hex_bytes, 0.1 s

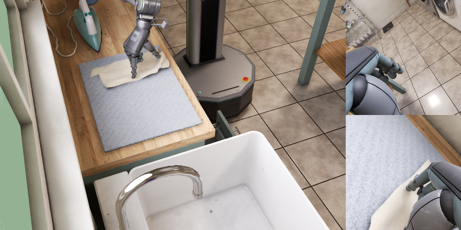R -140 975 1177, 20 98 9, -73 21 -65, 82, tips 18 -13 147, 18 122 148, 8 52 89, -12 48 78, -25 46 71. L 705 873 1314, 0 100 0, -34 0 94, 114, tips 18 13 147, 25 -124 148, 5 -124 149, -15 -125 145, -33 -123 122. Camera 1879, -2 73 68, 100 3 0

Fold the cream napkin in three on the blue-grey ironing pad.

8008008008037FD7F647D800800800800800800800800800800800800800800800800800800800800800000800800800800800800800800800800800800800800800
